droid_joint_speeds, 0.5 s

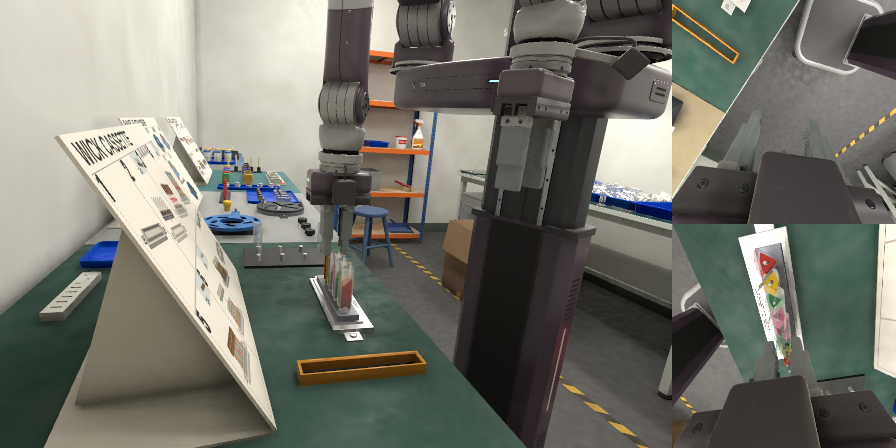R joints -25 61 18 101 -9 1 -34, 368 -47 89, 0 0 -100, 92 -38 0, 18. L joints 1 0 57 119 -1 3 -85, 267 192 232, 0 0 -100, -100 -8 0, 50. Torso joints 886. Base. Camera 746 456 284, -58 -78 -24, -81 59 6

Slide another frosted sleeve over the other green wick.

[0.00, -0.01, 0.07, -0.06, -0.03, 0.00, 0.03, 0.84, 0.00, 0.00, 0.00, 0.00, 0.00, 0.00, 0.00, 0.47, 0.000, 0.000, 0.000, 0.000]
